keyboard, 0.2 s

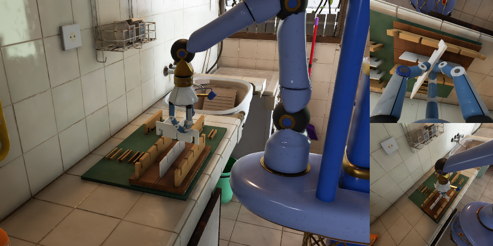R -4 443 1017, 1 100 1, -57 1 -82, 0, tips 0 -10 146, 6 5 144, -4 5 145. Base. Camera 592, 0 38 92, 100 0 0

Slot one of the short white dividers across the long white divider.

> a6 f6 s13 q8 z30
